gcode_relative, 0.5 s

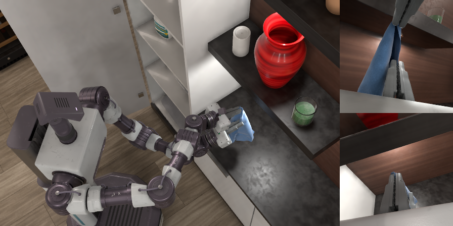R 655 303 451, 75 60 -26, 63 -78 0, 2. L 671 293 371, 79 48 37, 52 -85 -1, 3. Camera 685 -598 2037, -17 46 -87, 98 19 -9

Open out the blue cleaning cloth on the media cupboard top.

T1 G91 G1 X0.0 Y0.0 Z0.0 A0.0 B0.0 C0.0 S0.0
T2 G91 G1 X2.9 Y-1.8 Z-37.6 A-3.2 B5.3 C0.7 S6.7
